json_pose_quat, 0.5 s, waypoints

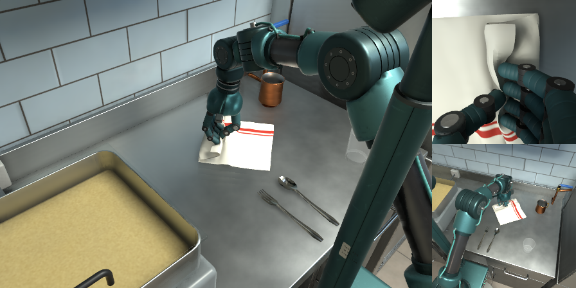R 114 658 44, -6 7 -100, -60 79 9, 0, tips 0 -8 142, 35 2 143, 12 7 145, -12 7 145, -35 3 143. Camera -486 67 697, 54 55 -64, 73 -68 4
{"arm": {"position": [0.114, 0.658, 0.044], "rotation": [0.015, 0.319, -0.947, -0.041], "gripper": 0.000, "thumb": [0.000, -0.008, 0.142], "index": [0.035, 0.002, 0.143], "middle": [0.012, 0.007, 0.145], "ring": [-0.012, 0.007, 0.145], "little": [-0.035, 0.003, 0.143]}}

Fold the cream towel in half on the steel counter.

{"arm": {"position": [0.144, 0.623, 0.045], "rotation": [0.015, 0.320, -0.946, -0.047], "thumb": [0.000, -0.001, 0.139], "middle": [0.012, 0.001, 0.142], "ring": [-0.012, 0.001, 0.143], "little": [-0.035, 0.002, 0.143]}}
